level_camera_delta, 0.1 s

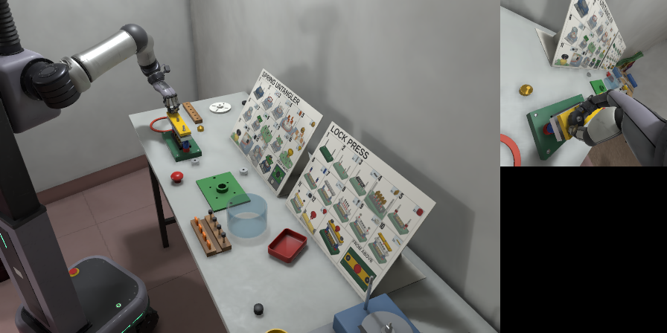R -314 763 1504, 1 100 -5, 73 -4 -69, 20, tips 12 22 104, 21 56 105, 6 54 104, -8 36 47. Base. Camera 887, -1 57 82, 100 2 0

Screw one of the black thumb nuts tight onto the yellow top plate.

R502501501500501500486t501502500i500499500m500499500r500500500 B500500500
